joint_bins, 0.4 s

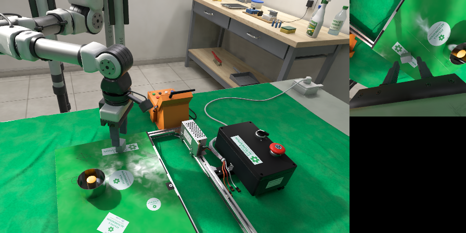R joints 49 94 -88 99 -86 92 -6, 761 2 831, 0 0 -100, 82 -57 0, 46. Torso joints 534. Camera 1271 -94 1279, -72 37 -59, 40 91 9

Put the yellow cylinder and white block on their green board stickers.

118 132 129 76 129 134 85 63 128
